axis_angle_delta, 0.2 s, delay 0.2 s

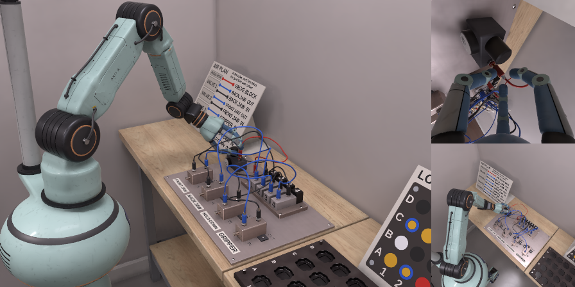R 562 19 90, 56 -58 -60, 55 -29 79, 27, tips 0 -21 147, 19 11 147, -19 11 146. Camera -279 -1015 755, 53 73 -44, 81 -59 -2

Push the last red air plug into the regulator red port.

position: 0.2 -0.1 -0.2; rotation: 0.75 0.65 -0.09 10.2; gripper: 2.5; thumb: 0.0 0.1 -0.1; index: 0.0 0.0 0.0; middle: 0.0 0.0 0.0
